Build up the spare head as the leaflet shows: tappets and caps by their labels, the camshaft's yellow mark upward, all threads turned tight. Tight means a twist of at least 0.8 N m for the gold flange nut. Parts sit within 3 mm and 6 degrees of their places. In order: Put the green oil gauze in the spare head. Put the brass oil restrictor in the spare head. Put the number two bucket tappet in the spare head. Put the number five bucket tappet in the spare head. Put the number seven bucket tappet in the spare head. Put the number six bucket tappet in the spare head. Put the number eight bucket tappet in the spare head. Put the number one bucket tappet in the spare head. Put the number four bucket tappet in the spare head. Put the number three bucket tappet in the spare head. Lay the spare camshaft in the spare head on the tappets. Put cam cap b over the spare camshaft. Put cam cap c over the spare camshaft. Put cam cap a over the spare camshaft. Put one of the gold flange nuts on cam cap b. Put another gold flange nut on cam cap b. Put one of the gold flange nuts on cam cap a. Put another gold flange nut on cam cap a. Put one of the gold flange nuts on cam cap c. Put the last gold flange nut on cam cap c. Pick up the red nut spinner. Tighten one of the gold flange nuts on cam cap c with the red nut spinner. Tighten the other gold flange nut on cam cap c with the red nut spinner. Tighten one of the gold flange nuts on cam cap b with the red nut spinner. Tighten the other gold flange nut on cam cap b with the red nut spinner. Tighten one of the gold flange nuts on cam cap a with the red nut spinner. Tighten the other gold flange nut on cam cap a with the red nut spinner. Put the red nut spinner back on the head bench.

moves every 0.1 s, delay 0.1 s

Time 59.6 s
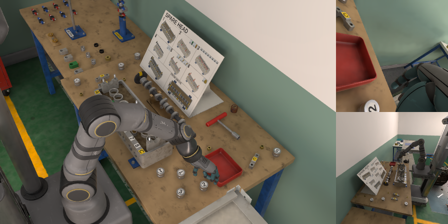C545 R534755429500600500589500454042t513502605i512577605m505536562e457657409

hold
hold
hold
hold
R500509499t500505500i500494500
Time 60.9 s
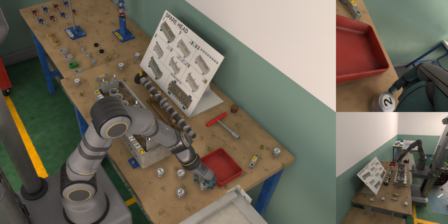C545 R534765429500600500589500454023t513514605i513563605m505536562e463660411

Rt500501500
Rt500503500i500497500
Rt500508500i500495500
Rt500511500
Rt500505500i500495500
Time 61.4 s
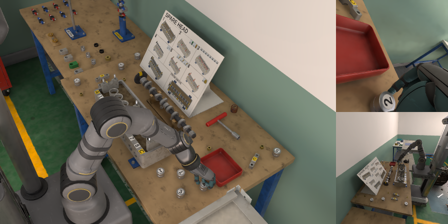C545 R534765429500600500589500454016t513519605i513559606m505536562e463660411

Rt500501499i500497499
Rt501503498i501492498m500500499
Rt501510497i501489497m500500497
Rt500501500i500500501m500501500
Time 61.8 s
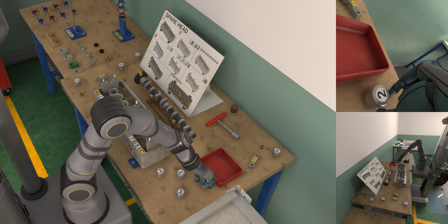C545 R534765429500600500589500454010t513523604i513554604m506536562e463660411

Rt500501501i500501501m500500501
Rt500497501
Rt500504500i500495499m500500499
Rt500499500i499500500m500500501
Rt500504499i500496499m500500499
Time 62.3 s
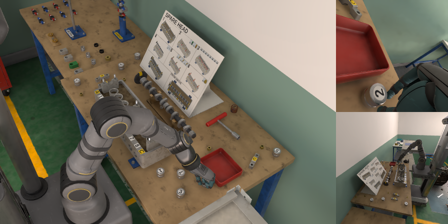C545 R534765429500600500589500454005t513526604i513551605m506536561e463660411

Rt500499501i500502501m500500501
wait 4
R501493500t500498500i500502500
R501486500500502500500t500493500i500508500
R501483500500507500500t500487500i500513500
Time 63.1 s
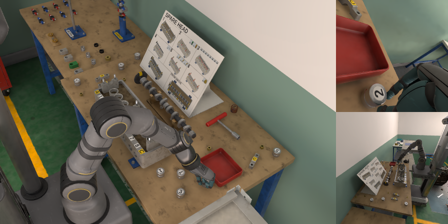C545 R534763429500600500589500454009t513524605i513555606m506536562e462660411

R500485501500512500500t500483500i500517500
R501487502500518500500t500482500i500518500
R502488503500521500500
R503490505500523500500
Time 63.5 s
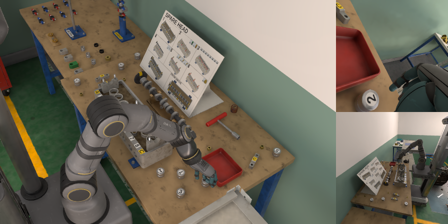C545 R534759429500600500580500440038t513505605i513575606m506536562e462659411

R503491506500523501500
R504492508500523501500e515509506
R504494508500522501500
R503499507500518500500
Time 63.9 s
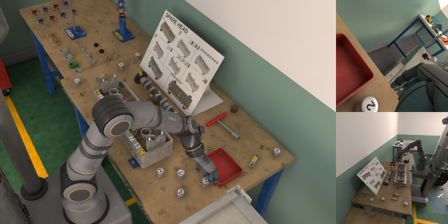C545 R535756431500600500565500424042t513502605i513577606m506536562e464661413

R503503505499512500500
R502503503499507500500
hold
R500501500500501500500
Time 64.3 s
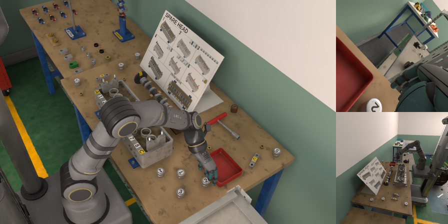C545 R536757433500600500554500416042t513502605i513577606m506536562e469664415

hold
hold
hold
R501509500t500504500i500496500
R500517500t500509500i500490500
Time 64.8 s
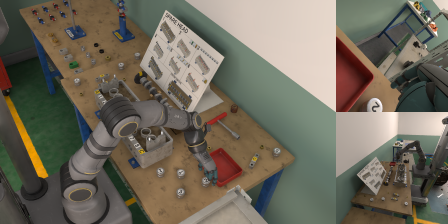C545 R536757433500600500554500416042t513502605i513577606m506536562e469664415

R500523500t500510500i500489500
R500522500t500509500i500491500
R500516500t500506500
Rt500499500i500497500
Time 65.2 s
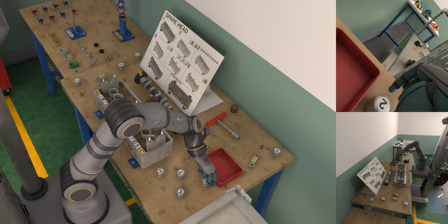C545 R536763433500600500554500416026t513512605i513565606m506536562e472666416

Rt500504499i500492499m500500498
Rt500502500i500499500m499500500
Rt500504499i500497499
Rt499500500i500504500m500500501
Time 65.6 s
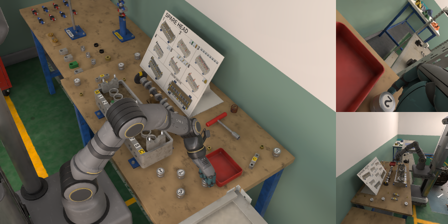C545 R536765433500600500554500416021t513515605i513560605m505537561e473667417

Rt500502500i500497500
Rt500507500i500496500
Ri499496500
Rt500505500i500496500
Rt500501500
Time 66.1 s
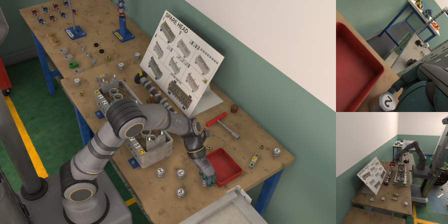C545 R536765433500600500554500416016t513519605i513559605m505536562e473667417

Rt500505499i501492499m500500499
Rt500508498i501490497m500500497
hold
Rt501511497i501489497m500500497
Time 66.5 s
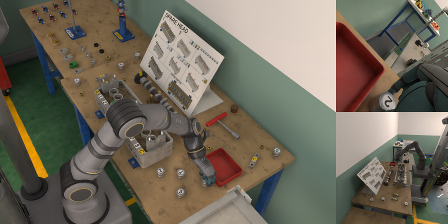C545 R536765433500600500554500416015t513520605i513557605m505537560e473667417

Ri501490498m500500497
hold
Rt501511498m500500497
hold
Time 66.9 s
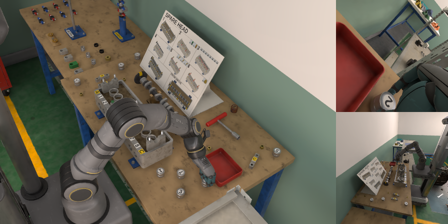C545 R536765433500600500554500416014t513520604i513558605m506537557e473667417

Rt501512498i502488497m500500497
Rt501517496i502484495
Ri502483495
Rt501517495m500501499
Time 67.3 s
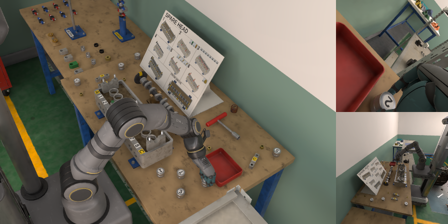C545 R536765433500600500554500416014t513520605i513557605m506537554e473667417

R501498500i503483495m500501499
R501491500
R500481500
R497465503500498500500
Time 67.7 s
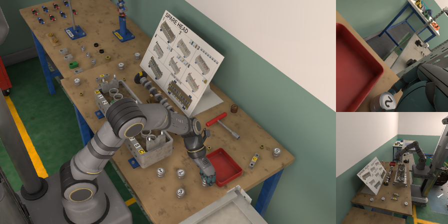C545 R536764433500600500554500416014t513521604i513557605m506538553e472667417

R493452506500496500500
R486443513500494500500
R479440520500493500500
R472443529500493500500
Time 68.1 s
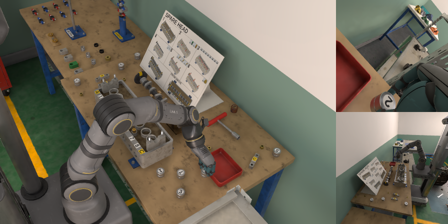C545 R532747436500600500558500419014t512521604i513557605m506538553e462660414

R466447535500493500500
R461453539500493501500
R458458542500493501500
R455464544500493501500
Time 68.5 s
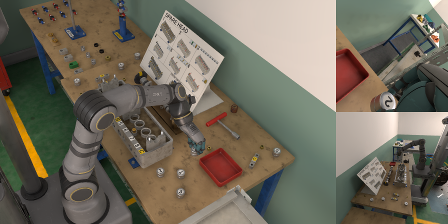C545 R521731448500600500564500423014t512521604i513557605m506538553e452656413

R453468547500493501500
R452473549500492500500
R451476549500492500500
R451480549500493500500
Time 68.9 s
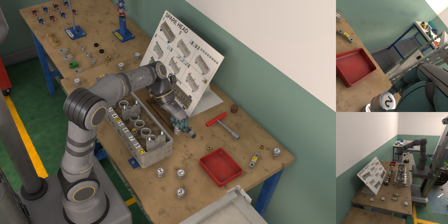C545 R509723462501600500570500428014t512521604i513557605m506538553e448655414

R450482550500493501500
R449486551500493501500e510507520
R449489551500493501500
R449492551500493500500
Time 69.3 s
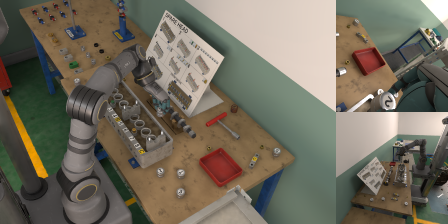C545 R491717480500600500576500435014t512521604i513557605m506538553e449657420

R449495551500492500500
R449499551500492500500
R449502551500492501500
R449507551500493501500
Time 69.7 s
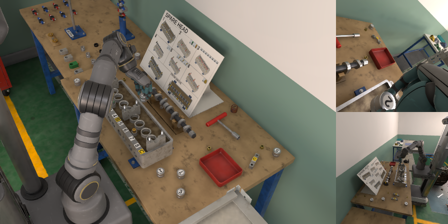C545 R475716497500600499581499441014t512521604i513557605m506538553e452662432

R449512550501493501500
R450520549501493500500
R453527546501493500500
R460537539500493500500e485536540
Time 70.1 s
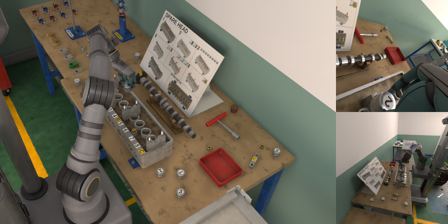C545 R462720511500600500585500447014t512521604i513557605m506538553e450669443

R469545531500493500500
R480545520501494500500
R490539511501496500500
R496525504
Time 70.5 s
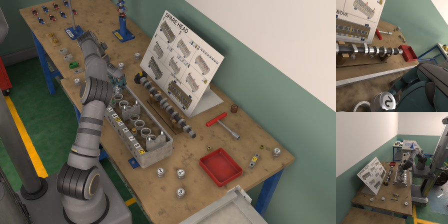C545 R452735521500600499588499453014t512521604i513557605m506538553e446681456

hold
hold
hold
hold
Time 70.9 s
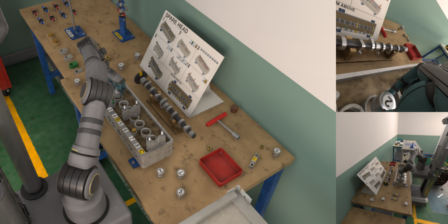C545 R451738522500600500589500454014t512521604i513557605m506538553e446682456

hold
R501502499
R501504500
R501507500
R501508500
R500508499
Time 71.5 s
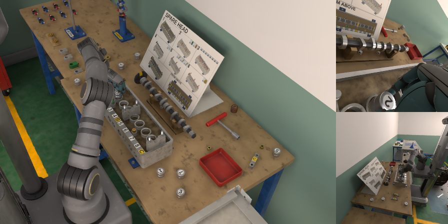C545 R451740522500600500589500454014t512521604i513557605m506538553e446682457

R500507499
R501505499
hold
hold
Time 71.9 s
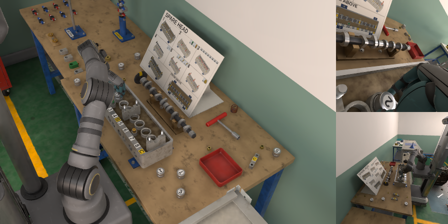C545 R451742522500600500589500454014t512521604i513557605m506538553e447683457

hold
hold
Rt501509498i501491498
Rt500501500i500499500
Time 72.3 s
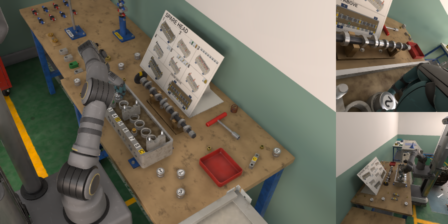C545 R451742522500600500589500454014t512521604i513557605m506538553e447683457

Rt500499500i500501500
Rt500498500i500502500
Rt500498500i500502500
Rt500498500i500503500
Rt500492500i500508500m500499503
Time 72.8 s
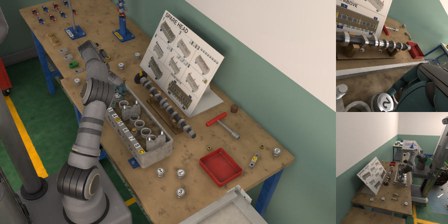C545 R451742522500600500589500454018t512518605i513560605m506538553e447682457

Rt500488500i500513500m500499506
Rt500486500i500514500m500498506
Ri500510500m500500505
Rm500500504
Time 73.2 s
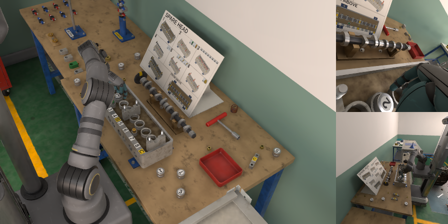C545 R451742522500600500589500454038t512504605i513575606m506536559e447683457

hold
hold
Rt501499500
R500494500
R501486499
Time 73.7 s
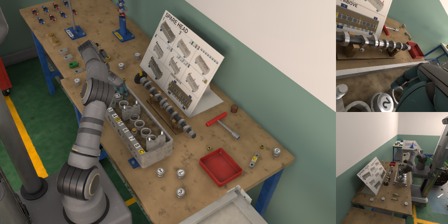C545 R451742522500600500589500454042t513502605i513576606m506536562e447682457

R509479496502500499500
R525475489504500498500
R543478482506500497500
R557484475508500496500e525468463
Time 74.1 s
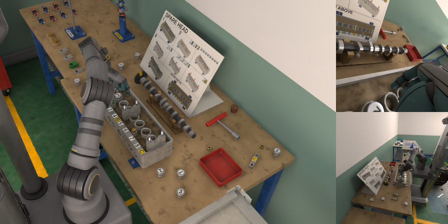C545 R455736520501600502589500454042t513501605i513576606m506536562e447680455

R565492472508500496500
R569498470509500496500
R570502470509500496500
R571505470509500495500
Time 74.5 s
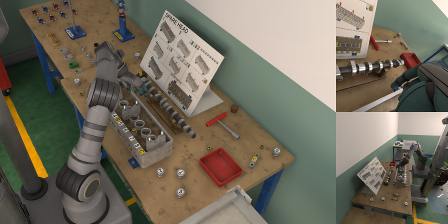C545 R477734511506599513589500454042t513501605i513576606m506536562e455668439

R571506470509500495500
R571507470509500495500
R570508470509500496500
R570509470509500496500
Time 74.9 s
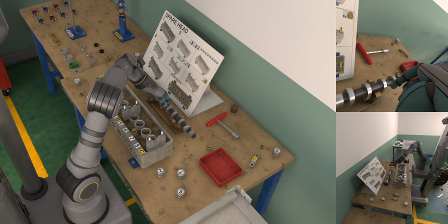C545 R497736503511597521589500454042t513501605i513576606m506536562e457664431

R570510470509500496500e512496480
R569511470509500495500
R569512470509500495500
R569512471509500495500
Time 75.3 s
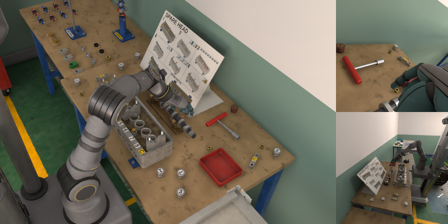C545 R521740493516594531589500454042t513501605i513576606m506536562e461662423

R570512471509500495500
R570513471509500495500
R570513471510500495500
R570514471510500496500
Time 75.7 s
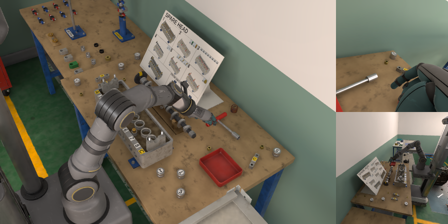C545 R540743485520590539589500454042t513501605i513576606m506536562e465663421

R570514471510500496500
R570515472509500495500e533522493
R570515472509500495500
R570516473509500495500
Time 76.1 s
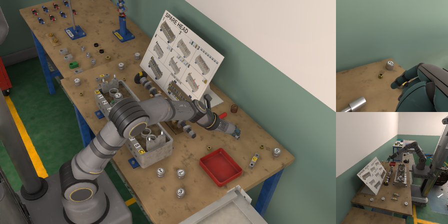C545 R564748475525584549589500454042t513501605i513576606m506536562e477670418

R570516473510501495500
R570517474510500495500
R570517474510500495500
R569518476509500495500
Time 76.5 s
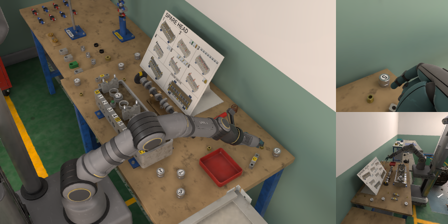C545 R583753467528578556589501454042t513501605i513576606m506536562e485678416

R562517481508500495500
R550517488507501496500
R534514493
R519509497503501498500
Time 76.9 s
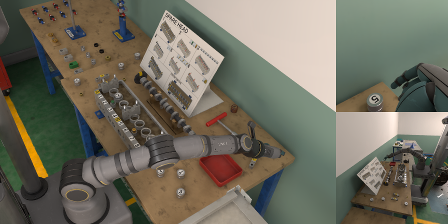C545 R601758461531572562589501454042t513501605i513576606m506536562e496696411

hold
hold
hold
hold
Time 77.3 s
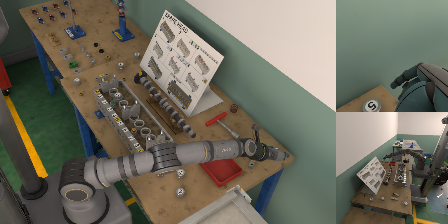C545 R605760461533571563589500454042t513501605i513576606m506536562e498702411

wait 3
R499500501
hold
hold
R500499500
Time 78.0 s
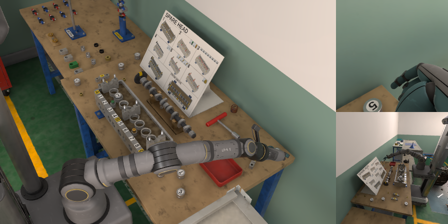C545 R605760461533571563589500454042t513501605i513576606m506536562e498702411

hold
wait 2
R502506505t500504500i500496500
R504512511t500510500i500490500
R506516515t500511500i500490500
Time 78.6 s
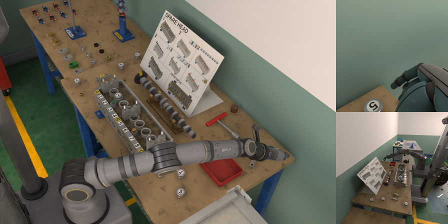C545 R605760462533571563589500454040t513503605i513575606m506536562e498703411

R507515514t500510500i500491500
R505511510t500501500i500498500
Rt500507499i501492499m500500499
Rt500501500i500499500m500500501
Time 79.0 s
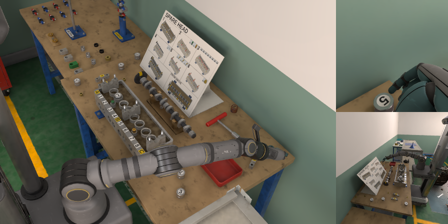C545 R607765466532571563589500454026t513512605i513565606m506536562e499711415

Rt500501500i500497500
Rt499500500i500502500
Rt500501500i500501500
Rt500503500i500497500
Rt500508500i500495500
Rt500510500i500495500
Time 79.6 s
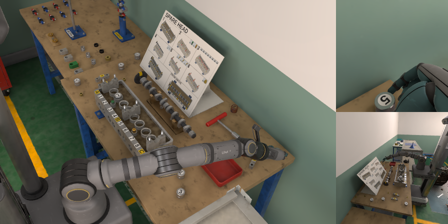C545 R607765466533571563589500454021t513516605i513562606m506536563e499712416

Rt500505500i500494500
Rt500500499i500497500
Rt500503498i500493498m500500499
Rt501509498i501490497m500500497
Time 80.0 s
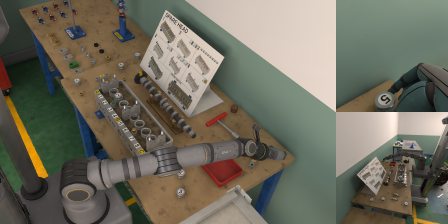C545 R607765466533571563589500454016t513519604i513558606m506536563e499712416

Rt501510498
Rm500500497
Rt501510498m500500497
hold
Rm500500497
hold
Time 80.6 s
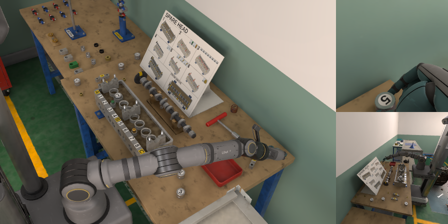C545 R607765466533571563589500454014t513520604i513557605m506536557e499712416

hold
Rt501514497i502487497m500500497
R500499500t501516496i502485496
Rt501517496
R500497500i502484495m500501499
R498490500
R494482501
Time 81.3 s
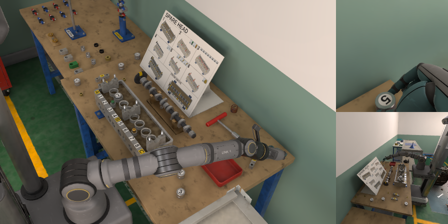C545 R607765466533571563589500454014t512521604i512557605m506537554e499712416

R480476506e492457498
R463474509e482437505
R447480510e475430507
R438489509e474438498
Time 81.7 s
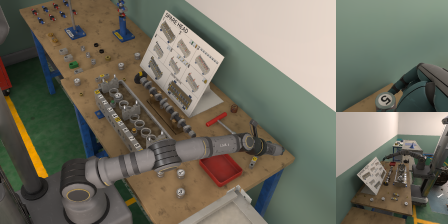C545 R600758469533570563589500454014t512521604i512557605m506537553e495696417

R433500509e481455483
R432508512e490472473
R441514513e499489471
R454519512e506503476
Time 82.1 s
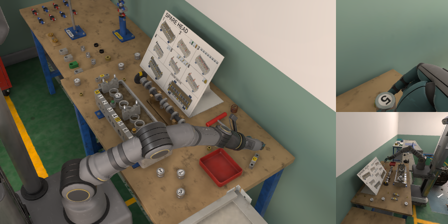C545 R580759472533571562588500453014t512521604i512557605m506537553e490684411

R471519509e509511483
R485516505e509513489
R494510502
hold
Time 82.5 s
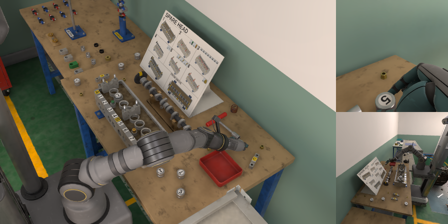C545 R571764475533571563589500453014t512521604i512557605m506537553e492687406

R500502499
hold
hold
hold
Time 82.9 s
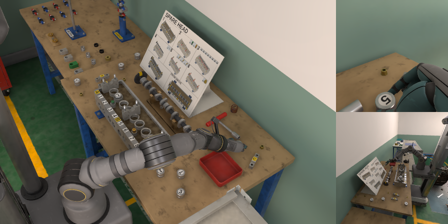C545 R571765475533571563589500454014t512521604i512557605m506537553e493688406

Rt501509498i502491498
Rt500501500i500499500e501503497
Rt500499500i500501500
Rt500498500i500501500
Rt500498500i500502500
Rt500498500i500502500
